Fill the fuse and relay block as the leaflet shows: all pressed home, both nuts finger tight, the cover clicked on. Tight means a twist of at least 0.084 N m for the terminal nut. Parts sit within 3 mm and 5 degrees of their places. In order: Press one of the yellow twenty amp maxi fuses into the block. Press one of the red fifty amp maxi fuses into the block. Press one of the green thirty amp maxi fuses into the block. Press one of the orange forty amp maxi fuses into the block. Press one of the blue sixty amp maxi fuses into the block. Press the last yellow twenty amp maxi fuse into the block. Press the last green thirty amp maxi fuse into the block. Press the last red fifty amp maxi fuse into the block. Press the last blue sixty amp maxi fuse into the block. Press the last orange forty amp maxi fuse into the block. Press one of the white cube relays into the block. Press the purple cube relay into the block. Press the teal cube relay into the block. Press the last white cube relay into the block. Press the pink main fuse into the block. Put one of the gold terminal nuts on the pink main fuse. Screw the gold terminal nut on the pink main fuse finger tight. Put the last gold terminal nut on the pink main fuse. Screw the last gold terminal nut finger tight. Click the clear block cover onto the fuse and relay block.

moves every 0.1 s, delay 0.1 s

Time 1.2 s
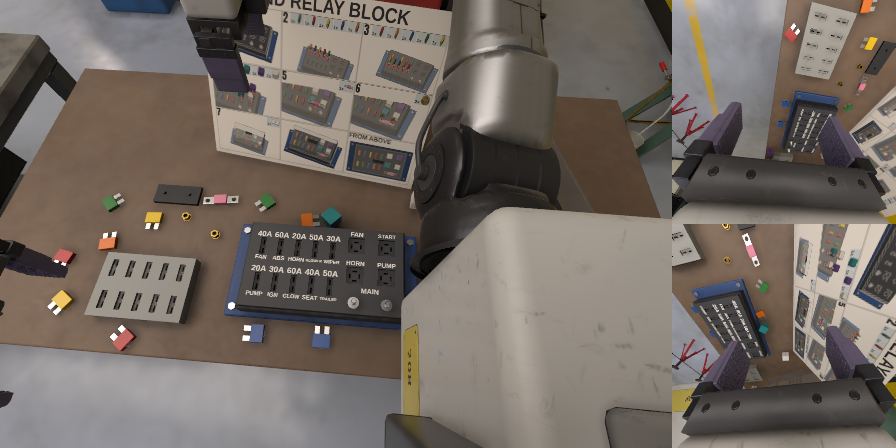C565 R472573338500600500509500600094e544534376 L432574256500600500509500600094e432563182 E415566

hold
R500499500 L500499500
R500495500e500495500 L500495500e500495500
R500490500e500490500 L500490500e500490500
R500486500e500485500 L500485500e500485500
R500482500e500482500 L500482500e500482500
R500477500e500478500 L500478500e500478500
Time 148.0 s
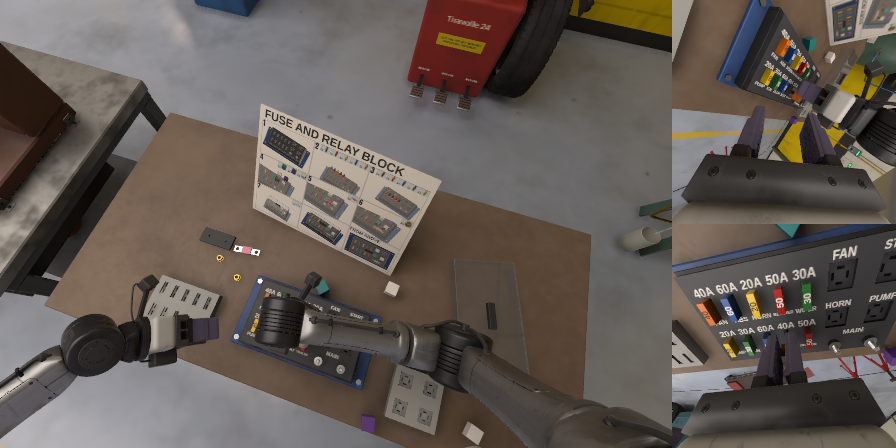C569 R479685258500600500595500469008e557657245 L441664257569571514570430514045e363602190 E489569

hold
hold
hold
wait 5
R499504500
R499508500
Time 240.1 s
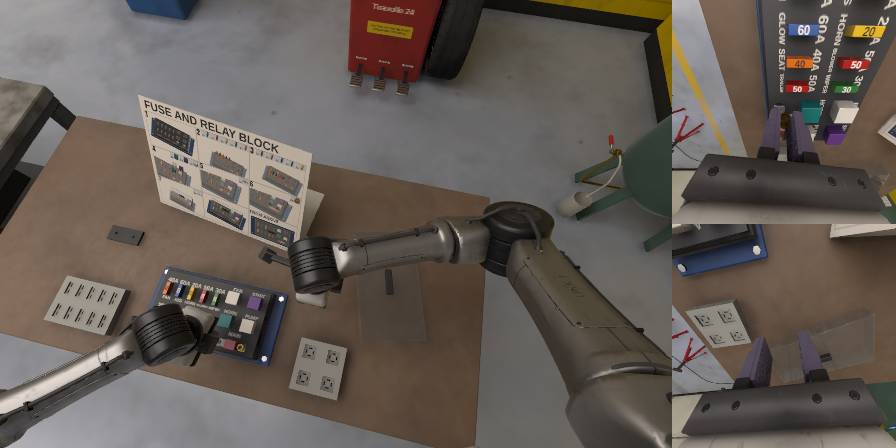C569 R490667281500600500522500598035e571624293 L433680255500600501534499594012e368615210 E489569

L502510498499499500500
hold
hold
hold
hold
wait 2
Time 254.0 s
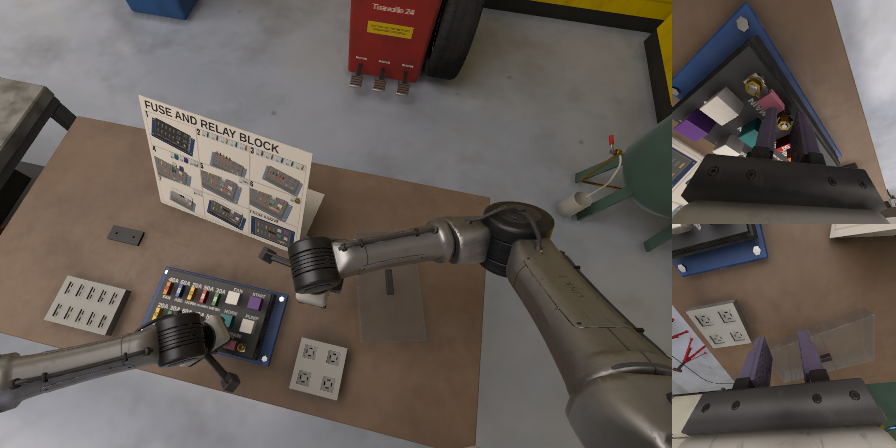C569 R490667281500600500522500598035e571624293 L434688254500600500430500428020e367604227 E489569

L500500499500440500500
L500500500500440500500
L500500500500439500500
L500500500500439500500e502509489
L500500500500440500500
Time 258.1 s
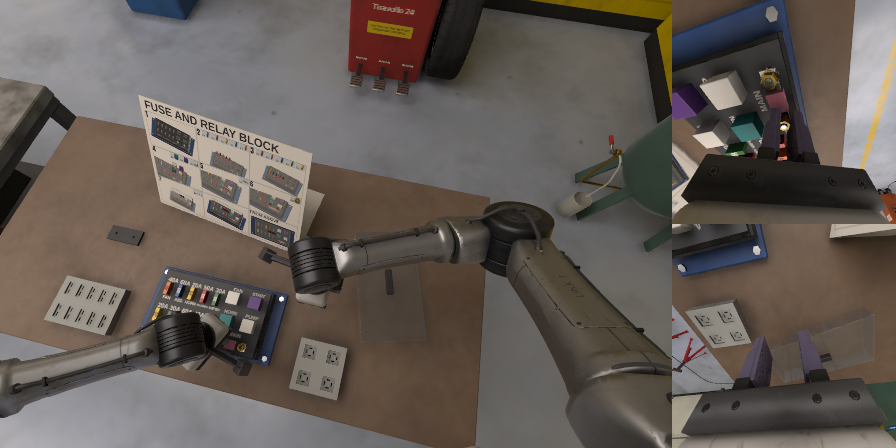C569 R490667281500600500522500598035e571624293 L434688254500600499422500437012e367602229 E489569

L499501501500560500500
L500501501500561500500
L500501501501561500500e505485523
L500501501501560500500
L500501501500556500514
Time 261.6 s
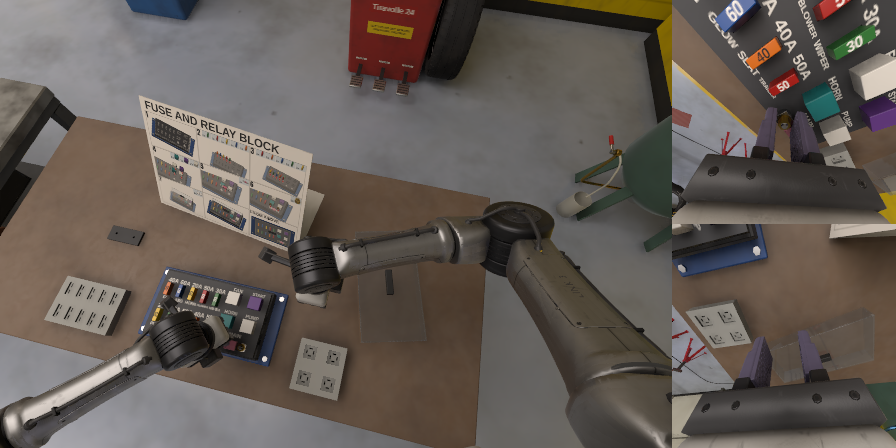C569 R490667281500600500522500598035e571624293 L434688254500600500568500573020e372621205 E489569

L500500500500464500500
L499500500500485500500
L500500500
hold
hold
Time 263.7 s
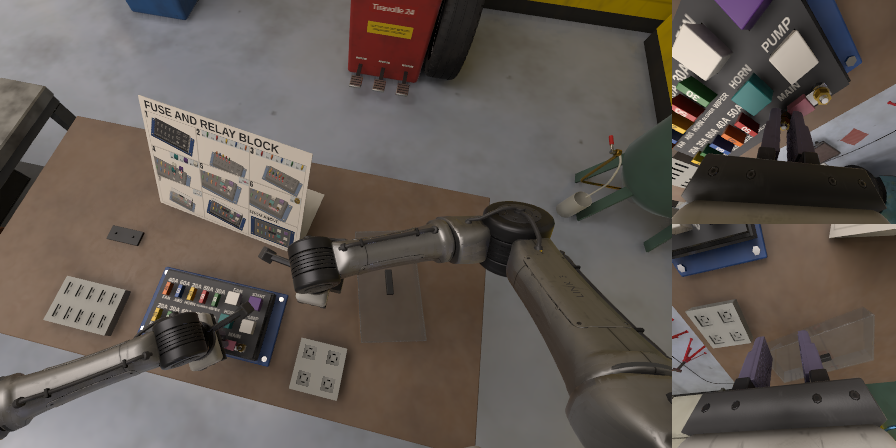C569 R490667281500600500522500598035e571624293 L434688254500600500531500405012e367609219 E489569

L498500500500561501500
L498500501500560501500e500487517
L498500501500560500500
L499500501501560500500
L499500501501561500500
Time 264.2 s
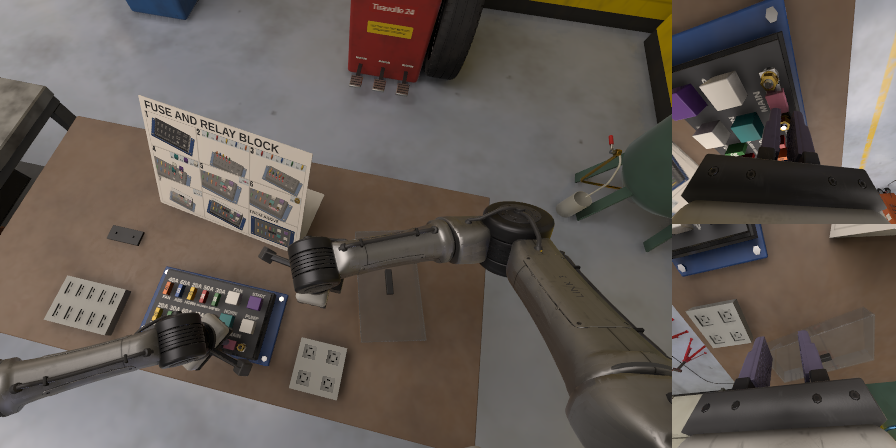C569 R490667281500600500522500598035e571624293 L434688254500600499430500429012e367604227 E489569

L499500502501561500500
L499500502501560500500e503485520
L500500502501560500500
L500500502501561500500
L500500502501557500515
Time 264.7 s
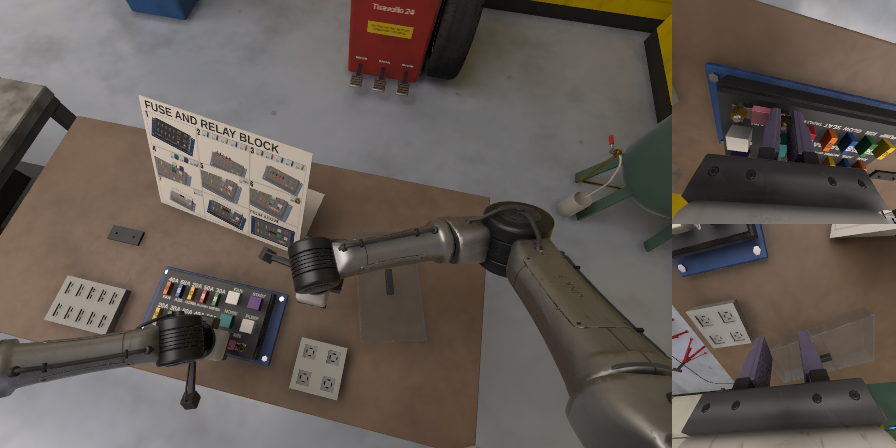C569 R490667281500600500522500598035e571624293 L433688254500600500408500539012e369595238 E489569

L500500502501537500508
hold
L501500501
hold
L501500500500500500500
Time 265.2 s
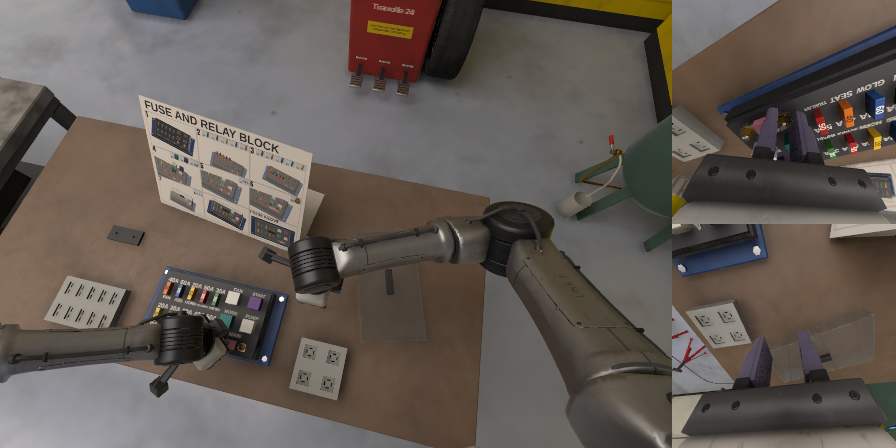C569 R490667281500600500522500598035e571624293 L433688254500600500433500575020e370592242 E489569

L500500500500496500500
L500500500500476500500
L500500500500454500500
L500500499500442500500
L500500500500439500500
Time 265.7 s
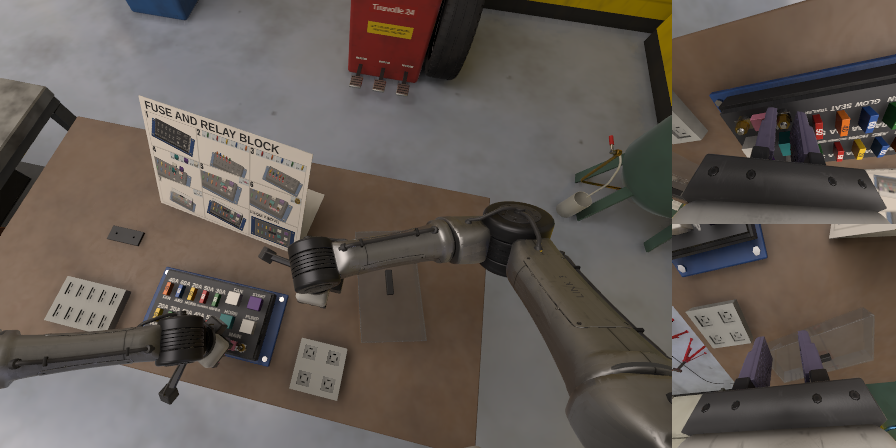C569 R490667281500600500522500598035e571624293 L434688254500600500413500549020e369595238 E489569

L500500500500439500500
L500500500500440500500e498511485
L500500500500440500500
L500500501500439500500
L500500500500439500500
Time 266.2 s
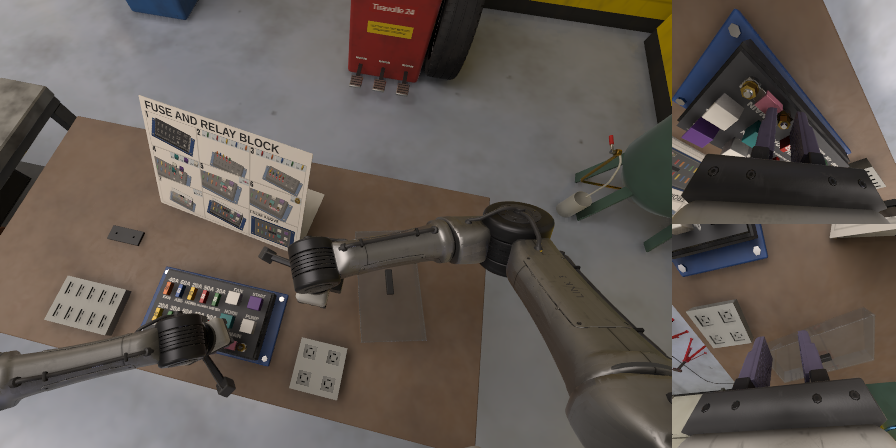C569 R490667281500600500522500598035e571624293 L434688254500600500416500445020e367602229 E489569

L500500499500439500500
L500500500500440500500
L500500500500440500500e501509488
L500500500500440500500
L500500500500439500500
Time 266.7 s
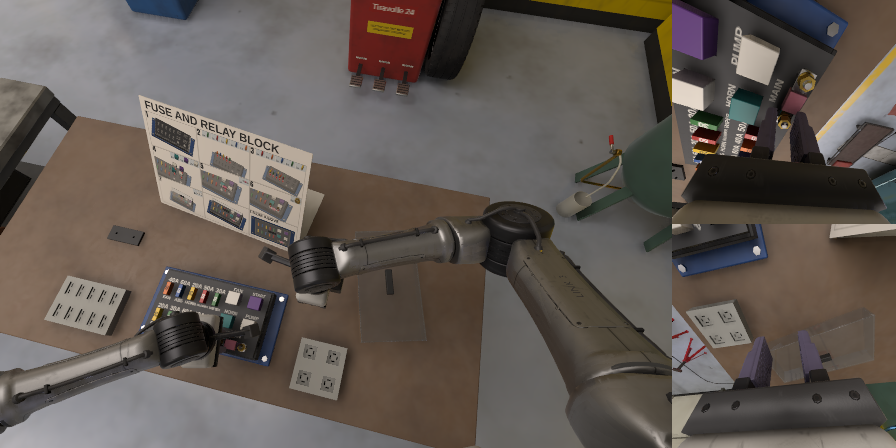C569 R490667281500600500522500598035e571624293 L434688254500600500521500402020e367609219 E489569

L500500500500439500500
L500500500500440500500
L500500500500440500500e502509488
L500500500500439500500
L500500501500439500500
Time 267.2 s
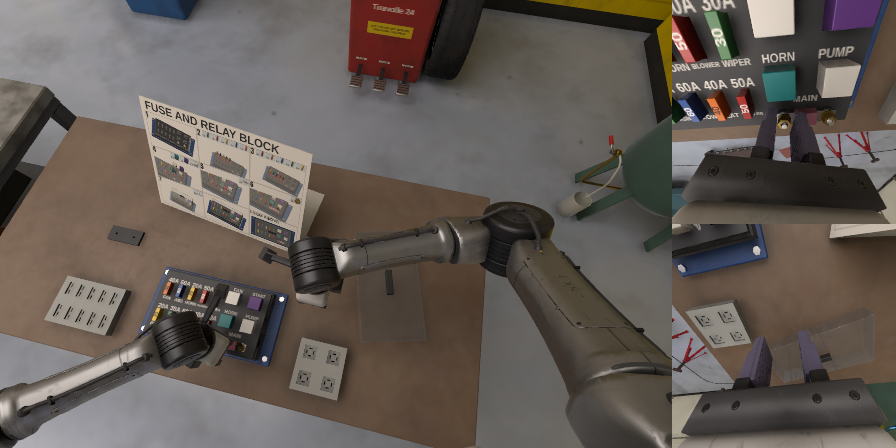C569 R490667281500600500522500598035e571624293 L434688254500600500596500473020e369615212 E489569

L500500500500440500500
L500500500500440500500
L500500500500439500500e505510488
L500500500500439500500
L500500500500444500480
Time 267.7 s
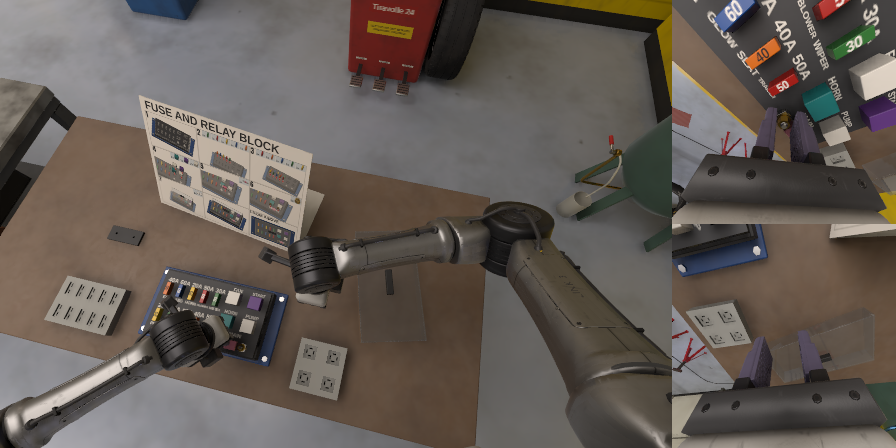C569 R490667281500600500522500598035e571624293 L434688254500600500575500566020e371620206 E489569

L500500499500464500500
L500500500
L500500501
L500500500500500500500
hold
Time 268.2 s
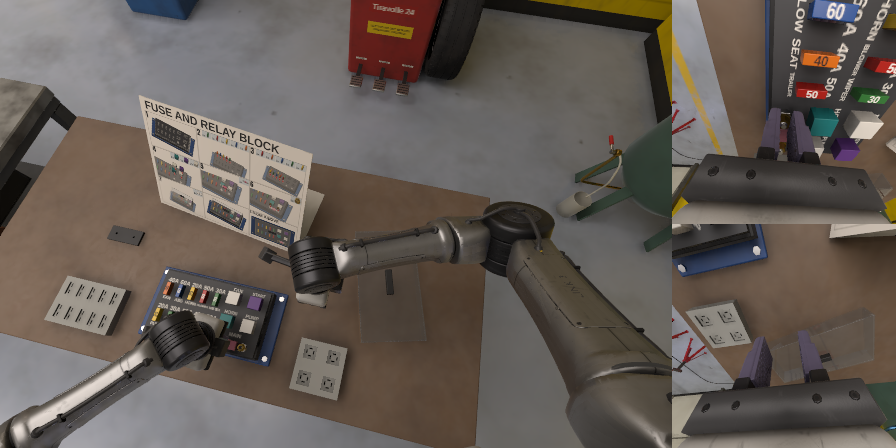C569 R490667281500600500522500598035e571624293 L434688254500600500531500595012e373623203 E489569

hold
hold
L500500500500524500500
L500500500500549500500
L500500500500560500500e492487516
L500500500500560500500
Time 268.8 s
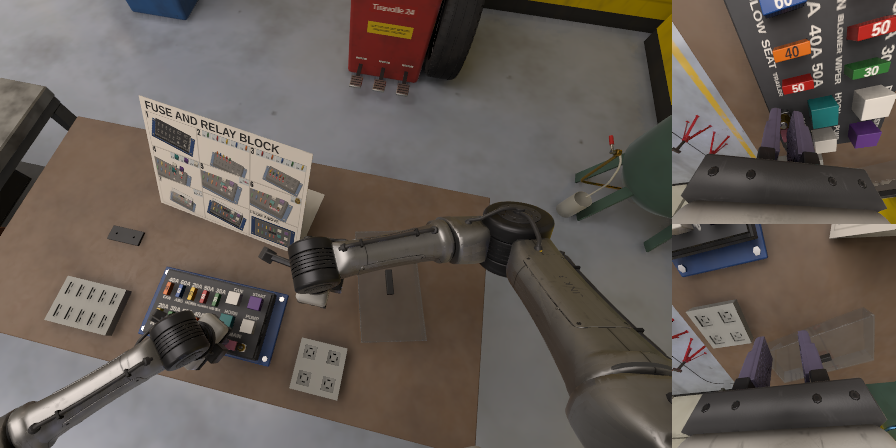C569 R490667281500600500522500598035e571624293 L434688254500600500569500573012e372621205 E489569

L500500500500560500500
L500500500500561500500
L500500500500561500500e495488514
L500500500500560500500
L499500500500560500500
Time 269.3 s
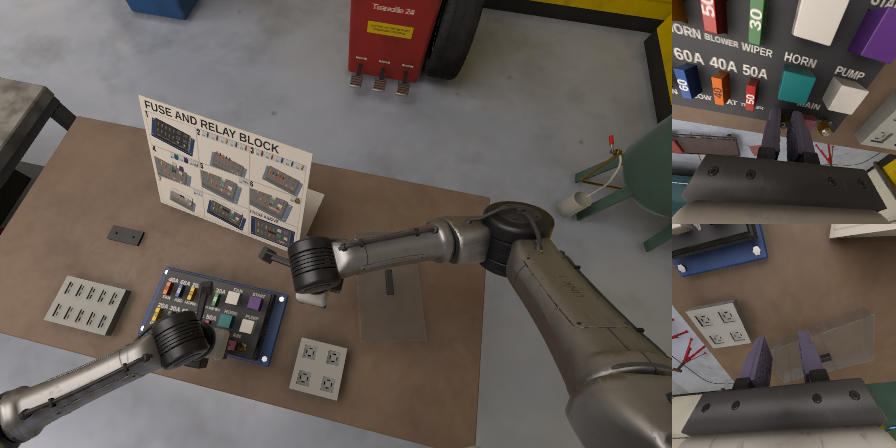C569 R490667281500600500522500598035e571624293 L434688254500600500596500473012e369615212 E489569

L499500500500561500500
L499500500500561500500e497488514
L499500500500560500500
L499500500500560500500
L499500500500561500500
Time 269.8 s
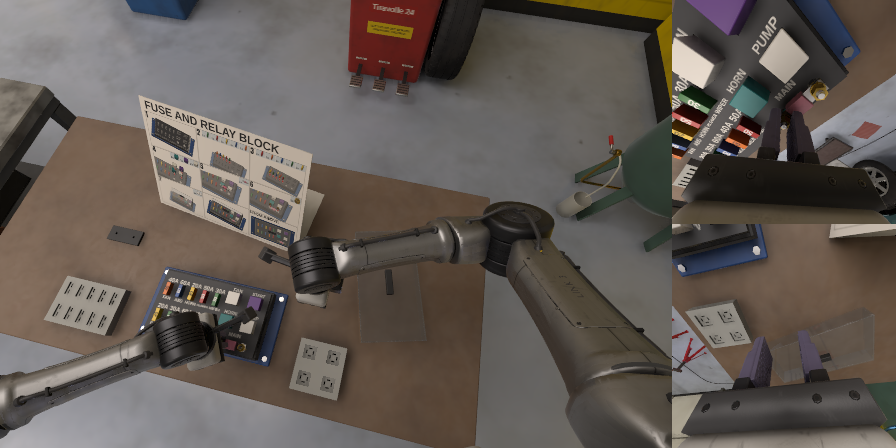C569 R490667281500600500522500598035e571624293 L434688254500600500510500400012e367609220 E489569

L499500500500561500500e499488516
L499500501500560500500
L499500501500560500500
L499500501501560500500
L499500501501561500500e501486518
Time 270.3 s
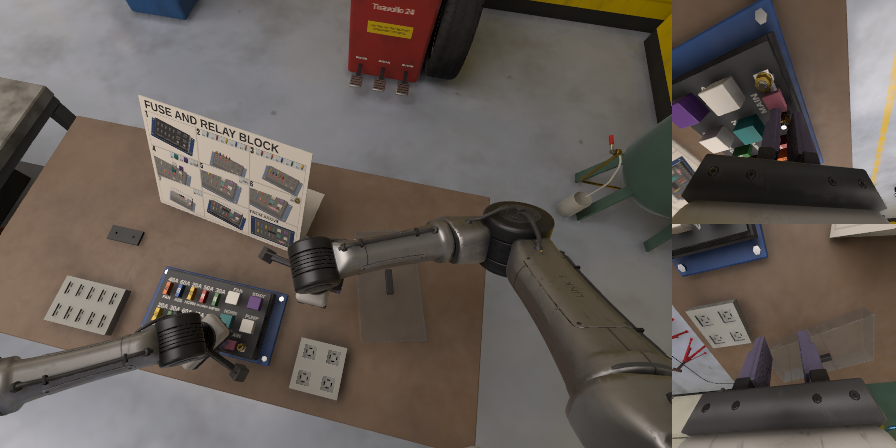C569 R490667281500600500522500598035e571624293 L434688254500600500416500445012e367603228 E489569

L499500501500559500500
L499500501500548500500
L500500501501536500500
L500500501501529500500
L500500501500526500500
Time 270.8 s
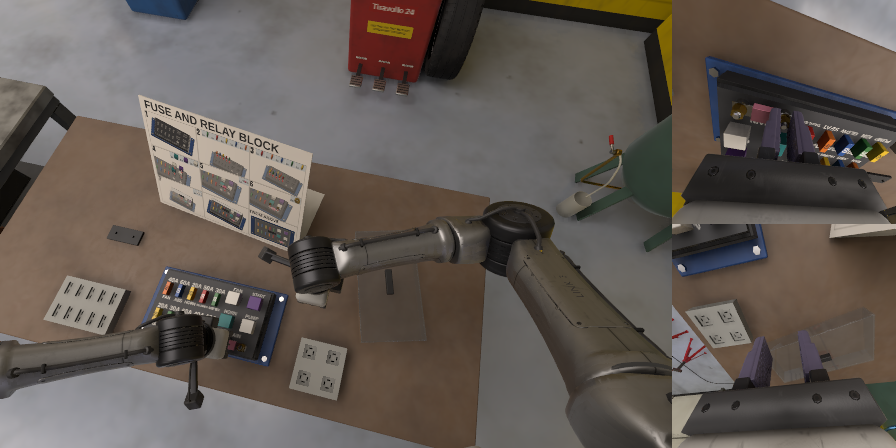C569 R490667281500600500522500598035e571624293 L434688254500600500402500521012e368597235 E489569

L500500501500518500500
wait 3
L500500501500501500515
L500500501500500500508
hold
hold
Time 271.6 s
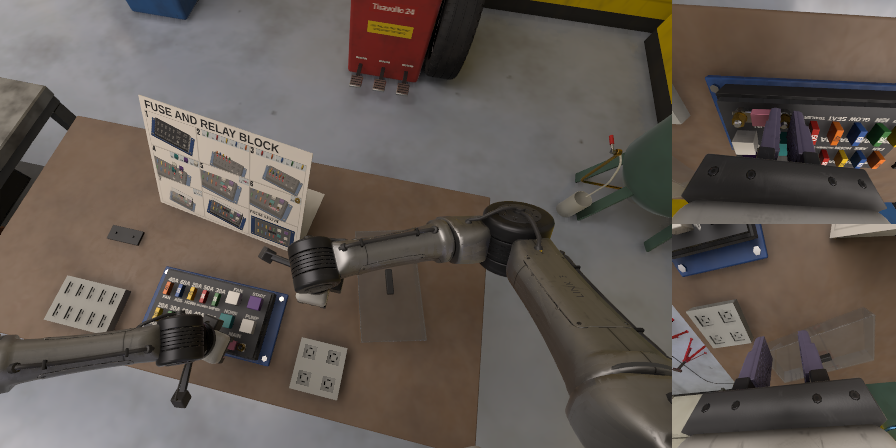C569 R490667281500600500522500598035e571624293 L434688254500600500406500535012e368596237 E489569

hold
hold
R503498500 L500497499
R509495502 L500490499
R523494505 L508483503500500500511
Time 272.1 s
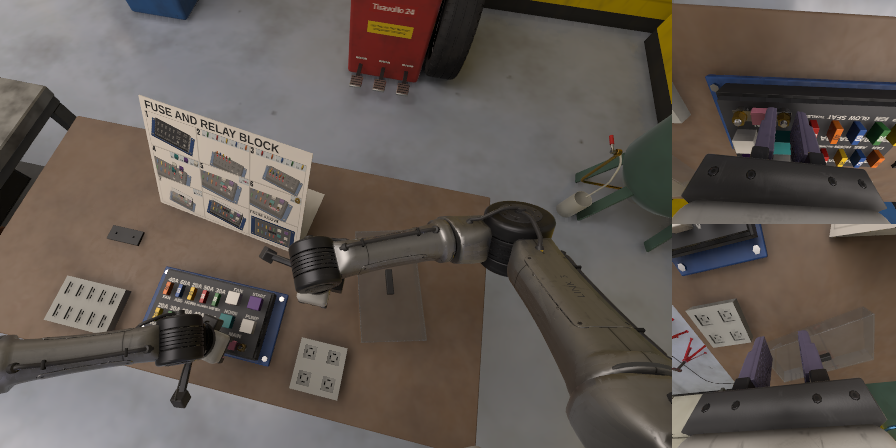C569 R491666281500600500522500598035e571624293 L434687254500600500407500536020e368596237 E489569

R542497509 L522480508500498500500
R558500512 L541485514500496500500
R568502514 L555494519500494500500
R570503514e570475484 L562500522500493500500
R571502514 L563502522500492500500
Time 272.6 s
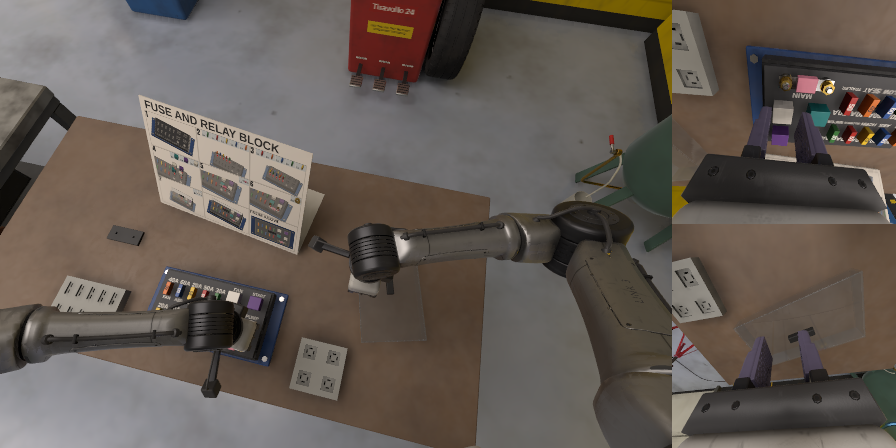C569 R517666286500600500522500598035e595618290 L451680261500600500404500530031e376598248 E489569

R571502514 L563501522500492500500
R570502514 L563502521500493500500
R568502513 L563501522500493500500
R564501513 L564501522500492500500
R552501511 L563501522500492500500
